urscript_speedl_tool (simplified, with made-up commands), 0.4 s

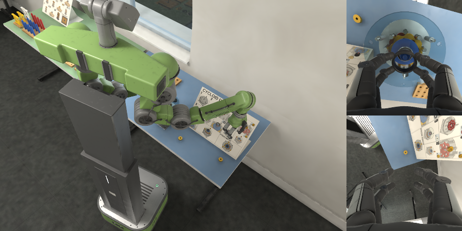R 357 1116 792, 0 100 -1, 84 0 54, 43, tips 19 -30 147, 18 30 147, -18 30 147, -18 -29 146. L -8 1285 1153, -1 100 0, -86 0 50, 41, tips 19 29 146, 18 -28 146, -18 -29 146, -18 29 146. Base. Camera 1462, 3 78 63, 100 -4 0

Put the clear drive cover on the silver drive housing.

right: speedl(in_tool([0.001, -0.001, 0.000, 0.00, 0.00, 0.00]), a=5)
right: rq_move(168)
right: set_thumb([0.000, 0.000, 0.000])
right: set_index([0.000, 0.000, 0.000])
right: set_middle([0.000, 0.000, 0.000])
right: set_ring([0.000, 0.000, 0.000])
left: speedl(in_tool([0.001, 0.001, 0.023, 0.00, 0.00, 0.00]), a=5)
left: rq_move(203)
left: set_thumb([0.000, 0.000, 0.000])
left: set_index([0.000, 0.000, 0.000])
left: set_middle([0.000, 0.000, 0.000])
left: set_ring([0.000, 0.000, 0.000])
set_base([0.000, 0.000, 0.000])
